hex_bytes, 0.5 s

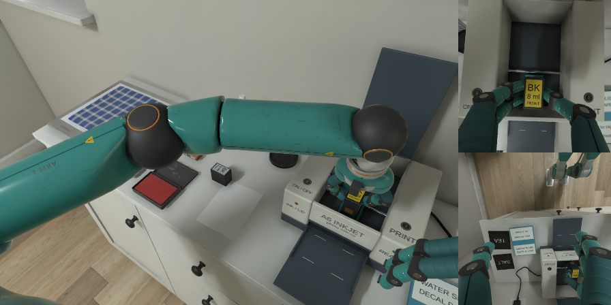R 229 349 109, 0 100 0, -81 0 58, 126, tips 0 -75 146, 12 74 147, -12 74 147. L 225 486 361, 20 94 28, 81 -1 -58, 24, tips 0 19 145, 12 -22 146, -12 -22 146. Camera 1422, -4 70 71, 100 5 0

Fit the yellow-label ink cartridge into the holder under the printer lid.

8008008008008008000008008008008008008008008008007FA81083C84A7F5801ED1800800800800800800800800800
